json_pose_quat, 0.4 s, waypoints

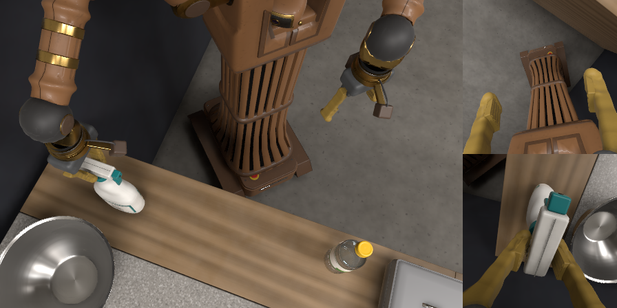R 331 -574 262, 0 0 -100, 70 -71 0, 23. L 429 -37 280, 0 0 -100, 0 -100 0, 100. Camera 681 -442 970, -34 17 -93, 42 91 1
{"right": {"position": [0.331, -0.574, 0.262], "rotation": [0.001, -0.925, -0.381, 0.000], "gripper": 0.023}, "left": {"position": [0.429, -0.037, 0.280], "rotation": [0.002, -1.000, 0.000, 0.001], "gripper": 0.100}}

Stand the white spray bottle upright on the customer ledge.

{"right": {"position": [0.331, -0.573, 0.254], "rotation": [0.001, -0.925, -0.380, 0.001], "gripper": 0.000}, "left": {"position": [0.429, -0.036, 0.280], "rotation": [0.002, -1.000, 0.000, 0.000]}}
